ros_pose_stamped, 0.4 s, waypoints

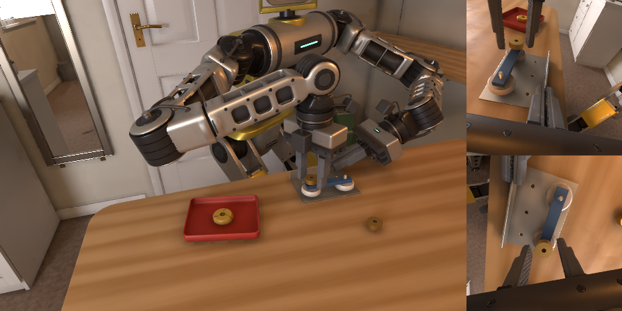R 322 -272 825, 1 0 -100, 100 -7 1, 39. L 316 -165 802, -50 -74 -45, -83 56 0, 3. Base. Camera 612 -709 1189, -67 55 -51, 67 73 -9
right_pose: {position: {x: 0.3219, y: -0.2717, z: 0.8251}, orientation: {x: 0.730, y: 0.683, z: 0.001, w: 0.003}}
right_gripper: {position: 0.0388}
left_pose: {position: {x: 0.3163, y: -0.1648, z: 0.8020}, orientation: {x: 0.401, y: -0.751, z: 0.248, w: 0.463}}
left_gripper: {position: 0.0026}
base: {forward: 0.0000, left: 0.0000, turn_left: 0.000}

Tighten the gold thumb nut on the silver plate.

right_pose: {position: {x: 0.3218, y: -0.2716, z: 0.8251}, orientation: {x: 0.731, y: 0.683, z: 0.001, w: 0.003}}
right_gripper: {position: 0.0299}
left_pose: {position: {x: 0.3161, y: -0.1645, z: 0.8021}, orientation: {x: 0.400, y: -0.751, z: 0.248, w: 0.462}}
left_gripper: {position: 0.0005}
